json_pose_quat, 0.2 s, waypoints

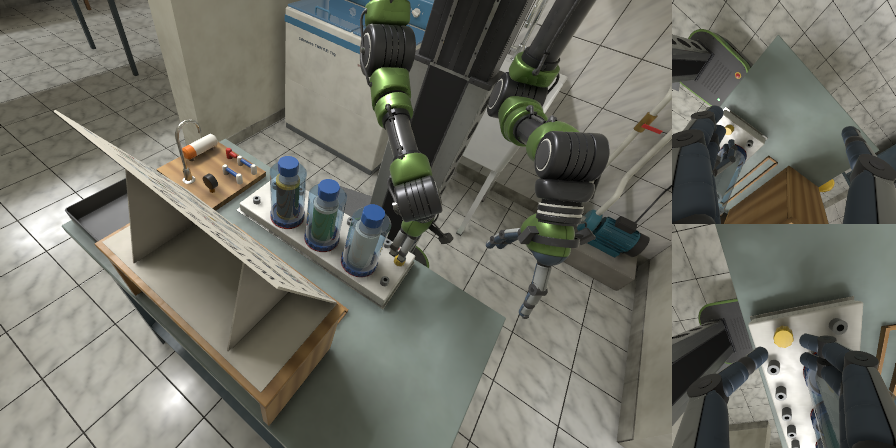R 363 177 103, 0 0 -100, 100 -6 0, 34, tips 0 -26 145, 12 25 147, -12 25 147. L 401 383 251, 0 0 -100, 77 64 0, 126, tips 0 75 145, 12 -73 147, -12 -73 147. Base. Camera 907 275 750, -57 -32 -76, -60 79 12
{"right": {"position": [0.363, 0.177, 0.103], "rotation": [0.000, -0.728, -0.685, -0.001], "gripper": 0.034, "thumb": [0.000, -0.026, 0.145], "index": [0.012, 0.025, 0.147], "middle": [-0.012, 0.025, 0.147]}, "left": {"position": [0.401, 0.383, 0.251], "rotation": [0.000, 0.426, 0.905, -0.002], "gripper": 0.126, "thumb": [0.000, 0.075, 0.145], "index": [0.012, -0.073, 0.147], "middle": [-0.012, -0.073, 0.147]}, "base": [0.000, 0.000, 0.000]}

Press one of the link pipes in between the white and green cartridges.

{"right": {"position": [0.363, 0.177, 0.104]}, "left": {"position": [0.400, 0.383, 0.252], "rotation": [0.000, 0.426, 0.905, -0.001], "thumb": [0.000, 0.074, 0.145]}}
